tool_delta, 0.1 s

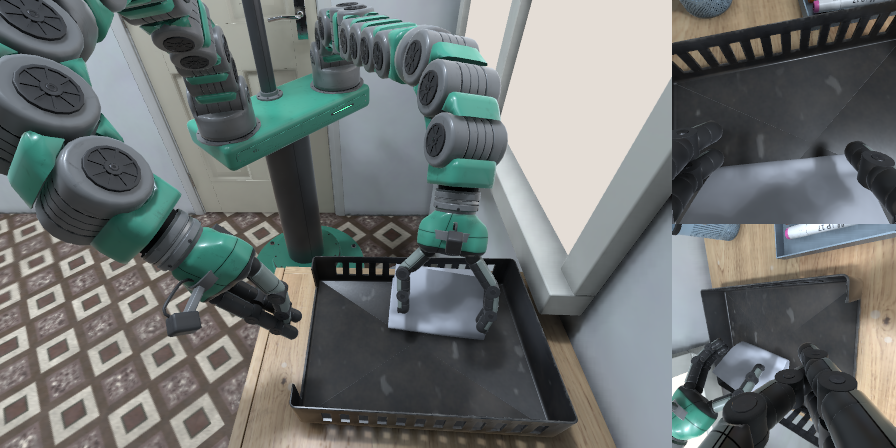R -76 362 235, 64 77 -6, -76 64 6, 0, tips 0 19 141, 12 19 157, -12 18 157. L 125 446 283, -12 83 -55, -95 7 32, 93, tips 0 56 146, 12 -54 146, -12 -54 146. Camera 1326, -5 68 73, 100 7 0

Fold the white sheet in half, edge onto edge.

R500500500t500513489i500497500m500496498 L490502519500502500501t500501500i500500500m500501500
